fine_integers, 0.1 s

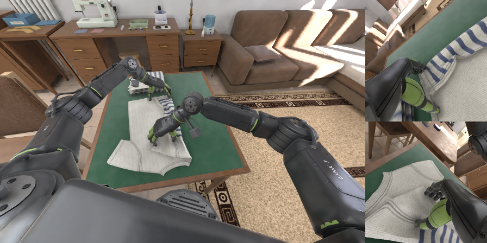R 327 170 770, -3 5 -100, -46 88 6, 66, tips 15 7 125, 21 87 126, 4 89 125, -13 87 122, -28 88 109. L 592 293 766, 2 -3 -100, -46 89 -4, 96, tips 15 8 124, 21 -102 125, 4 -103 125, -12 -103 122, -28 -102 103. Base. Head 14 52. Camera 95 42 1243, 60 13 -79, 24 -97 2
32662,17016,77025,7476,-30369,-843,6620,1502,711,12538,2089,8729,12611,369,8933,12516,-1280,8738,12211,-2754,8838,10918,59162,29291,76627,-7425,30382,-522,9600,1483,846,12397,2102,-10225,12518,386,-10289,12522,-1238,-10345,12165,-2801,-10240,10338,0,0,0,2451,9068

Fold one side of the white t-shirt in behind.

32384,17669,76883,7482,-30370,-766,9600,1511,-1126,12291,2088,10421,12461,368,10536,12528,-1278,10381,12203,-2801,10226,10353,59366,29081,76449,-7627,30333,-562,9600,1573,1461,12161,2100,-10496,12432,391,-10546,12511,-1232,-10551,12153,-2795,-10410,10204,-21,9,2,2448,9068
